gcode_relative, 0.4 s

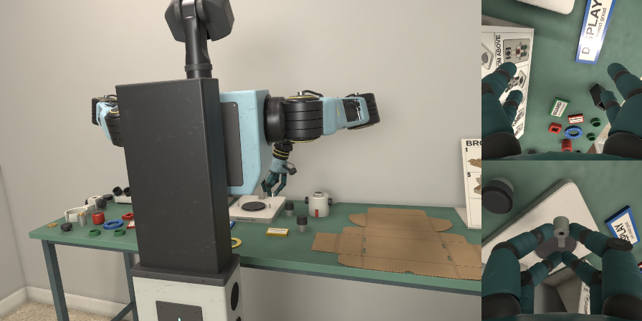R 476 -55 888, -2 33 -94, -80 56 21, 11, tips 19 -14 130, 19 13 131, -19 5 130, -19 -6 130. L 438 200 960, 0 0 -100, -98 -18 0, 99, tips 19 58 131, 19 -57 131, -19 -57 131, -19 57 131. Base. Camera -711 -336 1262, 93 30 -20, 29 -95 -7

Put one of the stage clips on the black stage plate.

T1 G91 G1 X33.0 Y13.9 Z-2.0 A3.7 B-11.2 C19.3 S0.0
T2 G91 G1 X0.0 Y0.0 Z0.0 A0.0 B0.0 C0.0 S99.2
